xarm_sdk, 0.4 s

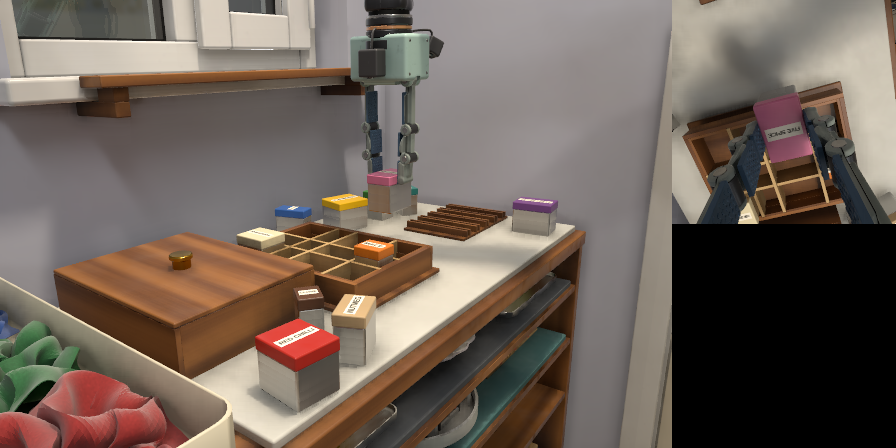R 565 6 939, 1 -1 -100, -100 1 -1, 40. Camera 112 670 1080, 62 -74 -27, -77 -64 -3
arm.set_servo_cartesian([565.1, 6.2, 938.8, -179.7, -0.5, -90.9])
arm.set_gripper_position(245)

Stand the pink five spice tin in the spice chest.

arm.set_servo_cartesian([521.5, 51.9, 930.2, -179.9, -0.1, -90.5])
arm.set_gripper_position(186)
